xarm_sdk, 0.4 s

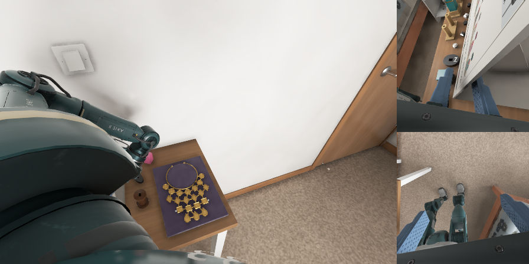R 373 -242 463, 0 0 -100, 0 -100 0, 110. L 141 477 134, -79 6 -61, 44 75 -50, 30. Base. Head 42 42. Camera 91 56 672, 55 50 -67, 67 -74 0
right.set_servo_cartesian([373.0, -242.0, 462.8, -180.0, 0.0, 0.0])
right.set_gripper_position(850)
left.set_servo_cartesian([141.1, 476.8, 134.2, -140.4, -38.2, 122.4])
left.set_gripper_position(230)
base.move(0.0, 0.0, 0.0)
head.move(42.0, 42.0)

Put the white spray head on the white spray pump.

left.set_servo_cartesian([156.3, 476.1, 145.8, -140.4, -38.2, 122.3])
head.move(41.9, 42.0)
